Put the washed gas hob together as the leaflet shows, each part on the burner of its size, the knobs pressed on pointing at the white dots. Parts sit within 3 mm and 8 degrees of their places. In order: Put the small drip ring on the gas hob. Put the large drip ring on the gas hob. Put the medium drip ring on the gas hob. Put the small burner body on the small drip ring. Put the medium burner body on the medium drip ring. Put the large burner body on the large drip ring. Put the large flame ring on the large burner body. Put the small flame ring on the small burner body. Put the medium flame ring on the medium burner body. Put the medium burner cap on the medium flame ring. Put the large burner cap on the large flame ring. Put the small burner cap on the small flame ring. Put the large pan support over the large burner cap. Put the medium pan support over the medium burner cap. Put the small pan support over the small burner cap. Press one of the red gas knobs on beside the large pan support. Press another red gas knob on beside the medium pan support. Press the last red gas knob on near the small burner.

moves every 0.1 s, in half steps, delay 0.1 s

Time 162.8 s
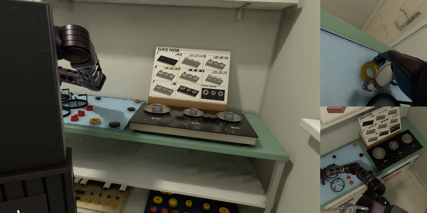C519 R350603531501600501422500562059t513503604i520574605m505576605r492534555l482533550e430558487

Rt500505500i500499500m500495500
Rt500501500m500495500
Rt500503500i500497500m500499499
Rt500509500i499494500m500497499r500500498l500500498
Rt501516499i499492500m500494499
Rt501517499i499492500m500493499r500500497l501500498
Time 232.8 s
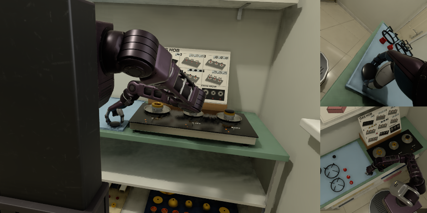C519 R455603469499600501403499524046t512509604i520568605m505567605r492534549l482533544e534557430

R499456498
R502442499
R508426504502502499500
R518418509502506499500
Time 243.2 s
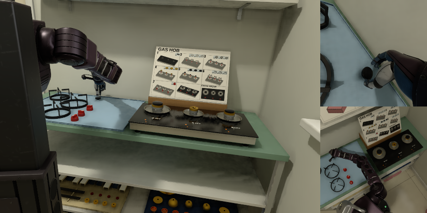C519 R409600567502600501483499599046t513510604i520569605m505569605r492533556l482533550e448548485

R499516498
R499512498
R499508498
hold
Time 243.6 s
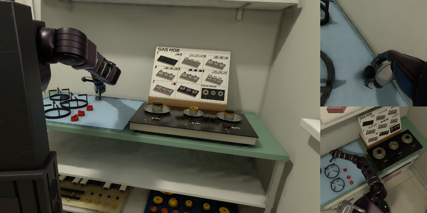C519 R409603567502600501483499599046t513510604i520569605m505569605r492533556l482533550e447549485

hold
hold
Rt500505500i500495500m500495500
hold
Ri500495500m500495500
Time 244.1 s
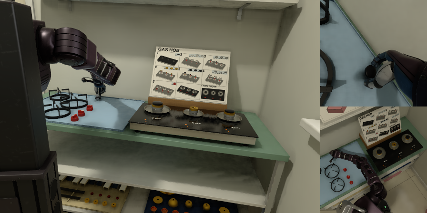C519 R409603567501600501483499599044t513511604i520568605m505568605r492533556l482533550e447549485

Rt500504500i500495500m500495500
Rt500504500i500495500m500495500
Rt500504500i500495500m500495500
Rt500499500i500500499m500495500
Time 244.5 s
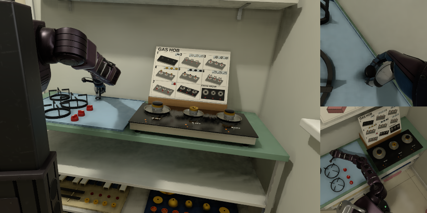C519 R409603567501600501483499599033t513516605i520562606m505561605r492533556l482533550e447549485

Rt500503499i500498499m500499499
Rt501509498i500496499m500497498r500501498l500500499
Rt501515497i499493499m500496498r500500497l500500498
Rt501514497m500494498l501500498
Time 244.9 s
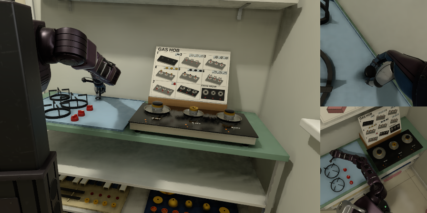C519 R409603567501600501483499599031t513517604i520560605m505559605r492534555l482533549e447549485

Ri499493499r500500498l501501498
Rr500500498l501501498
Rt501513498r500500498l500500498
Rr500500498l500500498
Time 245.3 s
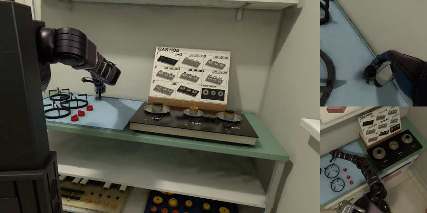C519 R409603567501600501483499599030t513518604i520560605m505559605r492534552l483533547e447549485

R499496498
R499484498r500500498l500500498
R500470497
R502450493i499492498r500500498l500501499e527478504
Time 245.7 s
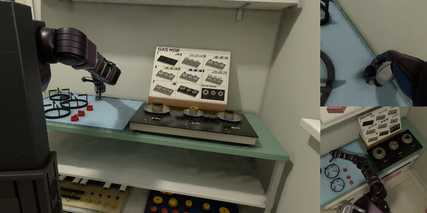C519 R409602567502600501483499599030t513518604i520560605m505559605r492534550l482533544e447549485

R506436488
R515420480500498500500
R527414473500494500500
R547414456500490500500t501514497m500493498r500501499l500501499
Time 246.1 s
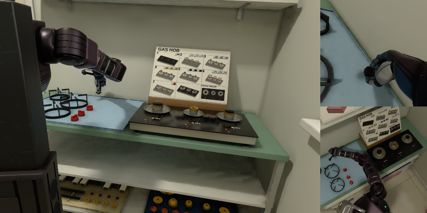C519 R411590565501600501483499599019t513524604i519555604m505556604r492534548l482534544e454545485

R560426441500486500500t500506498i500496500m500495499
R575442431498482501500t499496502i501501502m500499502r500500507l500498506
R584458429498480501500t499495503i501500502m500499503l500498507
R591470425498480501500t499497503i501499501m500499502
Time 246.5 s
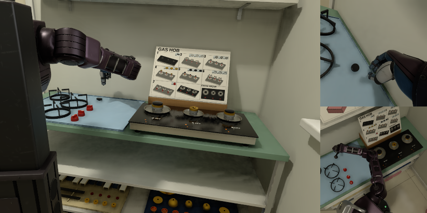C519 R423577554501600502474498596010t513529603i520553605m505552604r492534551l482533546e471541480

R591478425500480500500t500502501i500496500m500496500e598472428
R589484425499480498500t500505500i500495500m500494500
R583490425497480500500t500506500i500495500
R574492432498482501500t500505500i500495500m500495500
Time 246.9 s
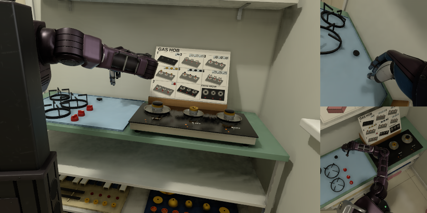C519 R440573540501600502461498592005t513530605i520549605m505548605r492534555l482533550e490536466

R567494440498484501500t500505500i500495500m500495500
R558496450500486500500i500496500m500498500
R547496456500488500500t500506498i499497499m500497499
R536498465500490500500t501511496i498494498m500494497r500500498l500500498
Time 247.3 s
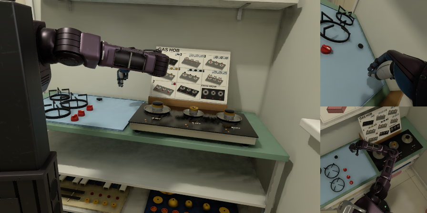C519 R453572529501600502452498588000t513535605i520544606m505543606r492534555l482533550e501530453

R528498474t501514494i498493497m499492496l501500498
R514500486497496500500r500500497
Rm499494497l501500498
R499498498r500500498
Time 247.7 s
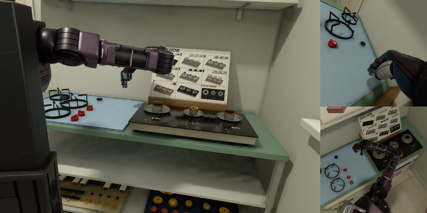C519 R457572524500600502449499586000t512538603i520542605m504541605r492534553l483533548e504527446

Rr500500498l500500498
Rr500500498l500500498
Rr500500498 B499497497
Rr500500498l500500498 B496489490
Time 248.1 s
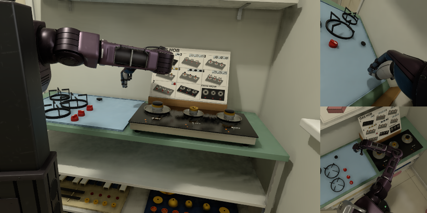C519 R458571524500600501449499586000t512538603i520542605m504541605r492534550l483533546e504527447

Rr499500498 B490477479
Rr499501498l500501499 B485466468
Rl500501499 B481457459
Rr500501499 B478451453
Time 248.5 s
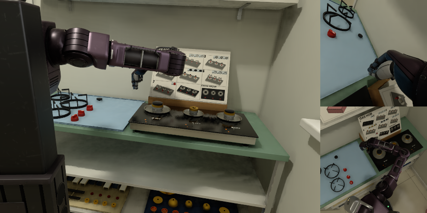C519 R477571517501600501455499589000t512538603i520542605m504541605r491534548l482534544e516527438

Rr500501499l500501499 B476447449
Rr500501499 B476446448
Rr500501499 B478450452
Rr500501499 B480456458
